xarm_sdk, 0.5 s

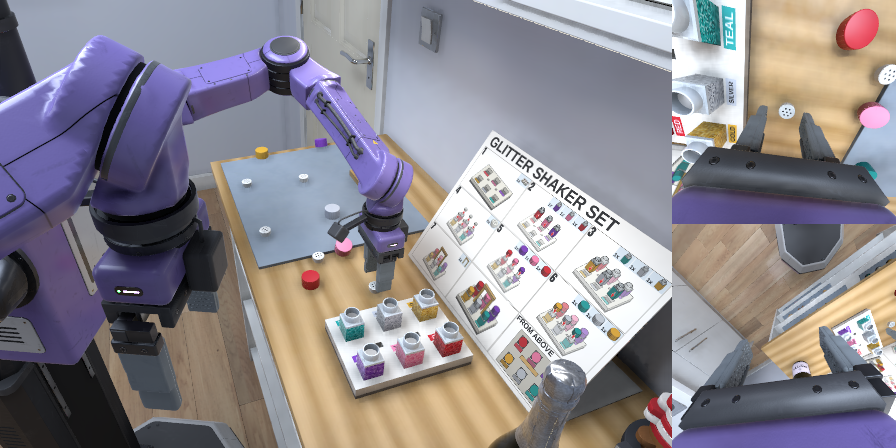R 335 -261 323, 0 0 -100, 0 100 0, 94. L 509 156 44, 0 0 -100, -41 91 0, 46. Base. Camera 490 -527 654, -7 81 -59, 100 9 1
right.set_servo_cartesian([334.9, -260.6, 323.1, 180.0, 0.0, -180.0])
right.set_gripper_position(850)
left.set_servo_cartesian([509.4, 155.7, 43.9, 180.0, -0.2, -156.0])
left.set_gripper_position(418)
base.move(0.0, 0.0, 0.0)

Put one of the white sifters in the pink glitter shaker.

right.set_servo_cartesian([334.4, -260.5, 323.0, 180.0, 0.0, -180.0])
left.set_servo_cartesian([508.5, 157.1, 31.8, 180.0, -0.1, -156.0])
